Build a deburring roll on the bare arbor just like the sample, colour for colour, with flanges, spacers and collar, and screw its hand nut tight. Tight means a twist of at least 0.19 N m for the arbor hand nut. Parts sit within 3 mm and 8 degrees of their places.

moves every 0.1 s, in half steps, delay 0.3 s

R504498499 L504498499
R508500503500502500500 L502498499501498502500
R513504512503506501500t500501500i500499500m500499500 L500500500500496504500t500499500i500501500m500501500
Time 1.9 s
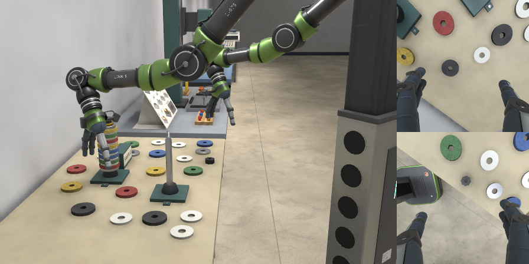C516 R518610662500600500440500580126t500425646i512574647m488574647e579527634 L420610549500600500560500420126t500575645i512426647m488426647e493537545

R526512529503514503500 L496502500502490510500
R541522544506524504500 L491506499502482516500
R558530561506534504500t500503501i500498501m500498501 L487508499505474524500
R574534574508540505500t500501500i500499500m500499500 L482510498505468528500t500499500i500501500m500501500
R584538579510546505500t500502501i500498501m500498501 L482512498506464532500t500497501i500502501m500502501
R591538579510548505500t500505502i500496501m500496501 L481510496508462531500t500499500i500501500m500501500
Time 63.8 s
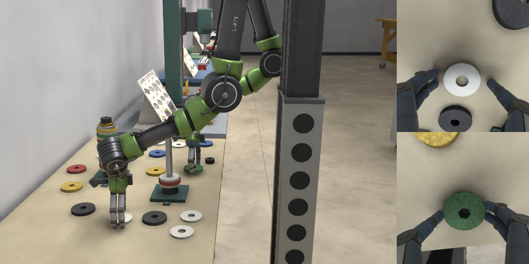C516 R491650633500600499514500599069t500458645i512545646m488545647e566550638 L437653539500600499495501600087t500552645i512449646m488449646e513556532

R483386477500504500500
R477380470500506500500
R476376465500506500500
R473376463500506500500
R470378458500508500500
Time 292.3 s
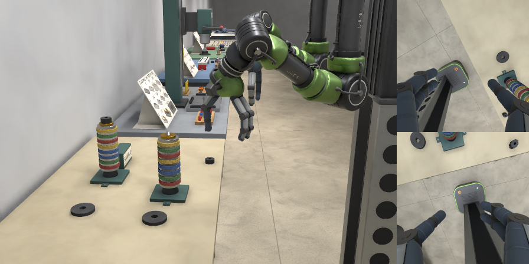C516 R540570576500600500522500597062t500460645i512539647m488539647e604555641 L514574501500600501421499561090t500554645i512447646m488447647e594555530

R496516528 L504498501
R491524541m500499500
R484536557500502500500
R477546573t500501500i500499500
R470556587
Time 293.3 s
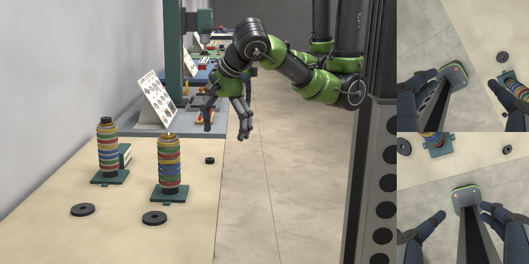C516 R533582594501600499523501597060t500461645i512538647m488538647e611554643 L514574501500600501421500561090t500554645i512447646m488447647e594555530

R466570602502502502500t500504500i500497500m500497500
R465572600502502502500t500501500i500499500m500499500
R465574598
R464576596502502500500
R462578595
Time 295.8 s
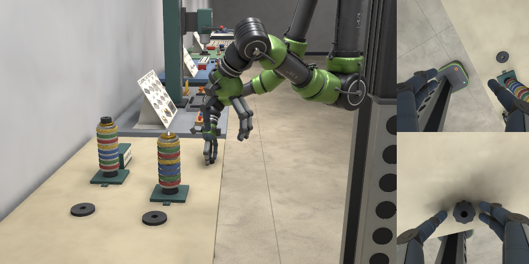C516 R507652658500600500527500596056t500463645i512537647m488536647e581552647 L514574501500600500421500561090t500554645i512447646m488447647e594555530

R500498502500504500500t500503500i500496500m500497500
R499498504500508500500t500504500i500497500
R499498504500508500500t500503500i500497500m500497500
Rt500505500i500495500m500495500
Rt500505500i500495500m500495500
Rt500505500i500495500m500495500
Rt500505500i500495500m500494500
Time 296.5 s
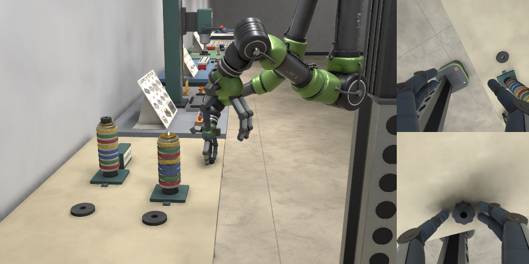C516 R507652658500600500530500595050t500466646i512534647m488533647e581552647 L514574501500600500421500561090t500554645i512447646m488447647e594555530

Rt500505500i500495500m500494500
Rt500505500i500495500m500494500
Rt500505500i500495500m500494500
Rt500499500i500494500m500499500
Rt500504499i500497499m500496499
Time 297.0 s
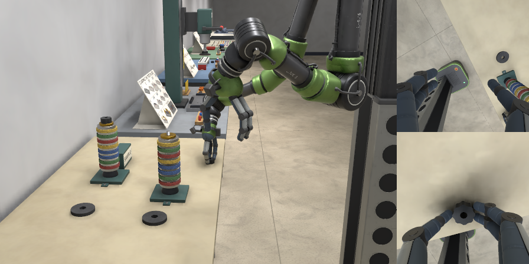C516 R507652659500600500531500595035t500473646i512526647m488526647e581552647 L514574501500600500421500561090t500554645i512447646m488447647e594555530

Rt500510497i500494498m500492497
Rt500516495i500491497m500489496
Rt500512496i500493498m500491497
Ri500492498
Rm500490498
hold
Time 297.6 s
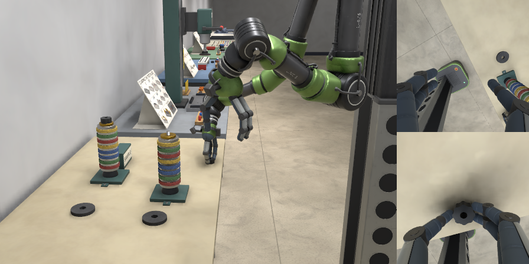C516 R507652659500600500531500595031t500475645i512524647m488524647e581552647 L514574501500600500421500561090t500554645i512447646m488447647e594555530

hold
hold
hold
R502488502
R502474500
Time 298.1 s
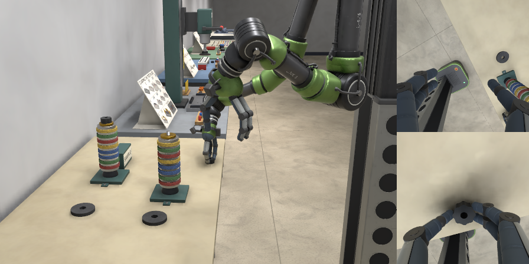C516 R507652659500600500531500595031t500476645i512524647m488524647e581552647 L514574501500600500421500561090t500554645i512447646m488447647e594555530

R502450500
R499426494
R490402482500496500500
R482390465500492500500t500511497i500491497m500489497
R470390447500488500500t500513496i500490497m500488496
R462396433500484500500t500514496i500489497m500487496
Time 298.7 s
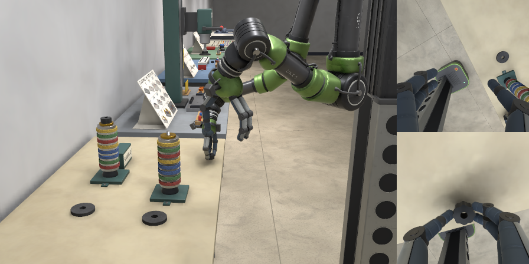C516 R507646658500600500531500595031t500476645i512524647m488524647e584553645 L514574501500600500421500561090t500554645i512447646m488447647e594555530

R454402424500482500500t500515495i500488496m500486495
R451404421498482500500m500486496
R451404419498482500500
R453404418498482498500
R454406416500480498500
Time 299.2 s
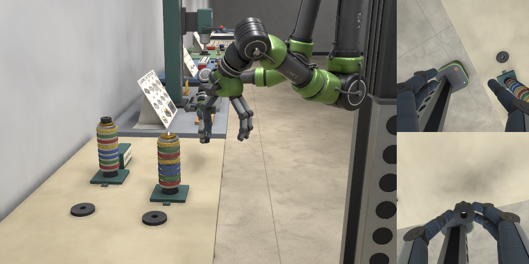C516 R501625648500600500523500597031t500476645i512524647m488524647e586554642 L514574501500600500421500561090t500554645i512447646m488447647e594555530

R456410414500478500500
R455418410500472500500
R454428404498466500500
R457440399498460500500
R459450399498456500500
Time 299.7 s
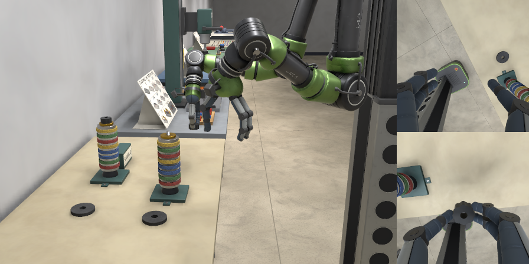C516 R490606632500600500509500600031t500476645i512523646m488524647e578552640 L514574501500600500421500561090t500554645i512447646m488447647e594555530

R463458400498454500500
R466464403498452500500
R471470406500452500500
R474476414500452500500t500513497i500491498m500489497
R476484419500452500500t500510497i500492498m500490497
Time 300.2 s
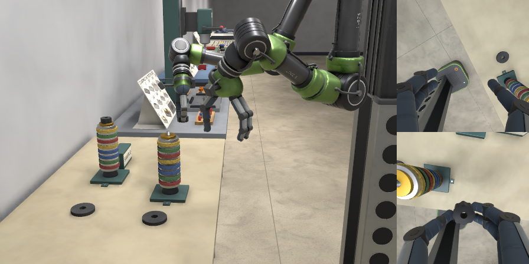C516 R481594612500600500482500598031t500476645i512523646m488524647e564547636 L514574501500600500421500561090t500554645i512447646m488447647e595555530

R477490427498452500500
R480494431498454500500
R484496436498456500500t500512497
R485500444500460500500i500491497m500489497
R488502456500466500500
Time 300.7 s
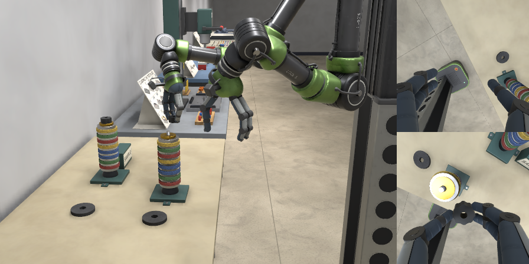C516 R475590594500600500451500587031t500475645i512524646m488524647e551540628 L514574501500600500421500561090t500554645i512447646m488447647e595555530

R493506467500474500500t500513496i500490497
R496508480498484500500
R500506490t500511497i500492498m500490497
hold
hold
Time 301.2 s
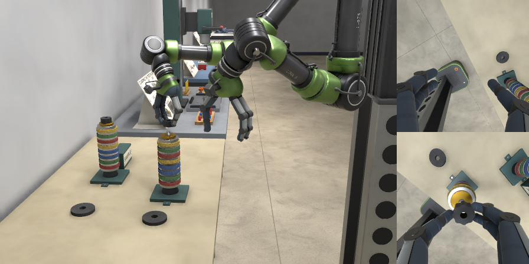C516 R472590583500600500429500571031t500475645i512523646m488524647e542533621 L514574500500600501421500561090t500554645i512447646m488447647e595555530

hold
R502502502
R503506503
R503508503
R503508503
R502508502
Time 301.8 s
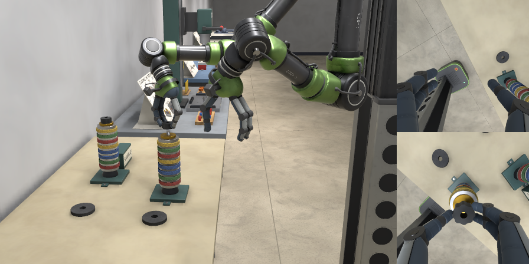C516 R472591582500600499427501568031t500475645i512523646m488524647e541531620 L514574500500600501421500561090t500554645i512447646m488447647e595555530

R502506502
R502506502
R504504501
R504504501
R502504502
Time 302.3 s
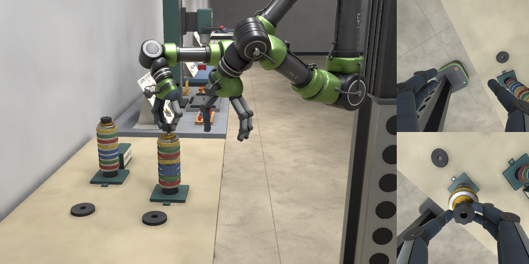C516 R472593582500600499427501568031t500475645i512523646m488524647e541531620 L514574500500600501421500561090t500554645i512447646m488447647e595555530

hold
hold
hold
hold
R503500503
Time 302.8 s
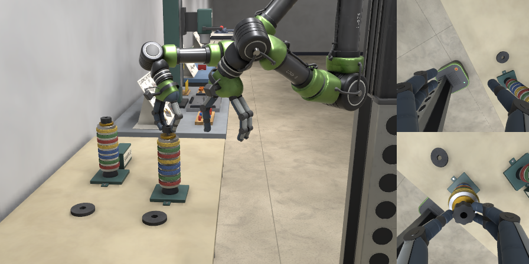C516 R472595582500600499427501568031t500475645i512523646m488524647e541531620 L514574500500600501421500561090t500554645i512447646m488447647e595555530

R503502503500504500500
R503502503500508500500
R502502502500514500500
R502502502500522500500
R502502502500530500500t500512497
R502502502500540500500t500513496i500491497m500489497
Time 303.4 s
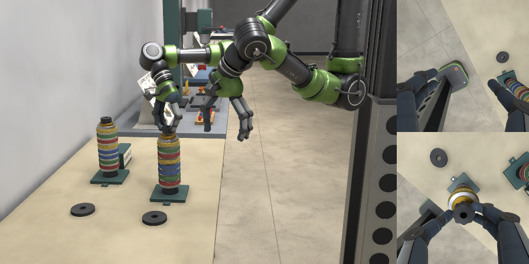C516 R472595582500600499429501570031t500475645i512523646m488524647e541531620 L514574500500600501421500561090t500554645i512447646m488447647e595555530

R502502502500546500500t500515495i500490497m500488497
R502502502500550500500t500516495i500489497m500487496
R502502502500552500500
R502502502500552500500t500515495
R502502502500552500500
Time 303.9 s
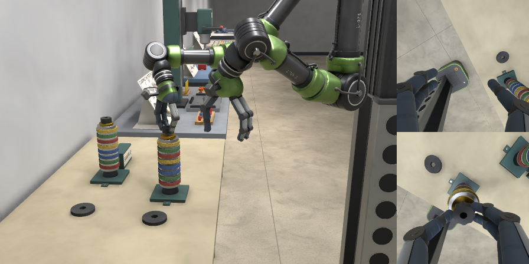C516 R472595582500600500447500585031t500475645i512523646m488524647e544534621 L514574500500600501421500561090t500554645i512447646m488447647e595555530

R502502502500552500500
R502502502500552500500
R502502502498552500500
R502502502498552500500
R502500502500552500500
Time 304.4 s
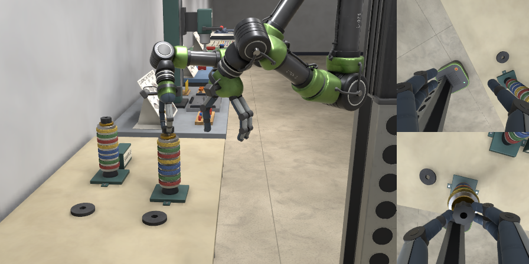C516 R471595582500600500480500598031t500476645i512523646m488524646e550539623 L514574500500600501421500561090t500554645i512447646m488447647e595555530

R502502502500552500500
R502502502500552500500
R502500502500550500500
R502500502500550500500
R502500502500552500500
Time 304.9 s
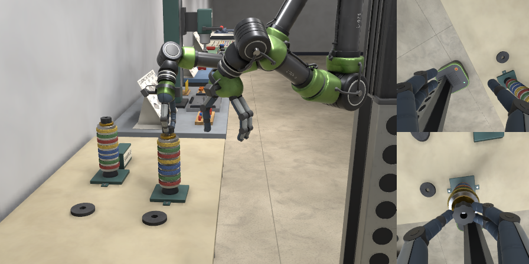C516 R471595582501600500516500599031t500476645i512523646m488524646e556542625 L514574500500600501421500561090t500554645i512447646m488447647e595555530

R502500502500552502500
R502500502500552502500
R502500502500552502500
R502500502500552500500
R502500502500550500500
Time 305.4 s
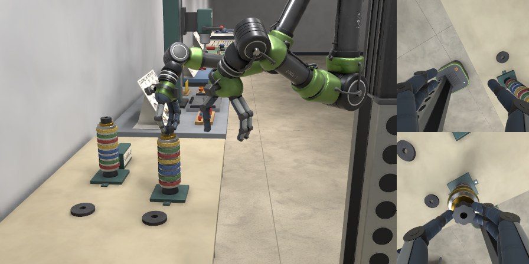C516 R471595582501600500549500587031t500476645i512523646m488524646e561545625 L514574500500600501421500561090t500554645i512447646m488447647e595555530

R502500502500548500500
R502500502500540502500
R502500502498530502500
R502500502500518502500
R502500500500510500500
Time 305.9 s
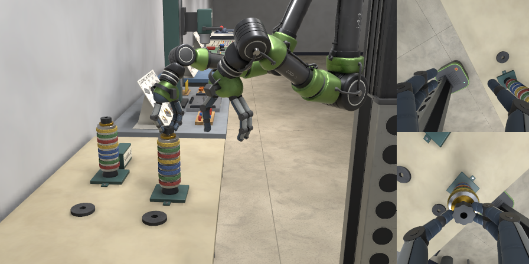C516 R471595582501600500576500565031t500476645i512523646m488524646e564547625 L514574500500600501421500561090t500554645i512447646m488447647e595555530

R502500500500504500500
Rt500510497i500492498m500491498
Rt500512497i500491498m500489498
Rt500513496i500490497m500488497
Rt500507498i500495498m500494498
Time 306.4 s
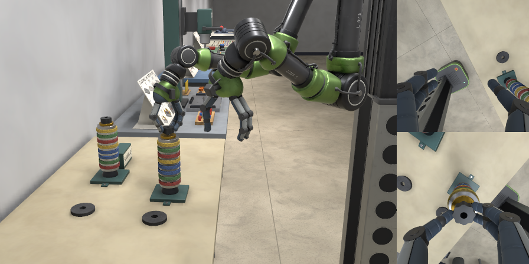C516 R471595582500600500583500556031t500476645i512523646m488524647e565547624 L514574501500600501421500561090t500554645i512447646m488447647e595555530

Rt500500499i500499500m500499500
Rt500498500i500501500m500501500
Rt500497500i500502500m500502500
Rt500496500i500504500m500504500
R502500502t500493500i500508500m500508500
Ri500508500
Ri500505500m500504500
Rt500498501
hold
R502498502500492500500
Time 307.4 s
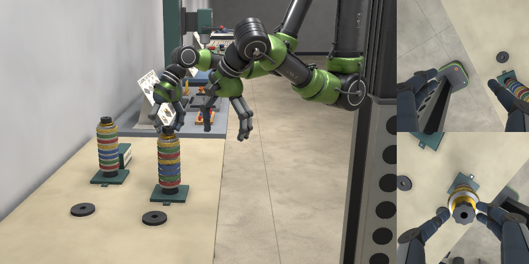C516 R471596582500600500583500556048t500468645i512532646m488532647e566547624 L514574500500600501421500561090t500554645i512447646m488447647e595555530

R503498503500476500500
R503498503500452500500
R503498503500422500500
R503498503500400500500
R502498502498386500500
R500498500496380501500
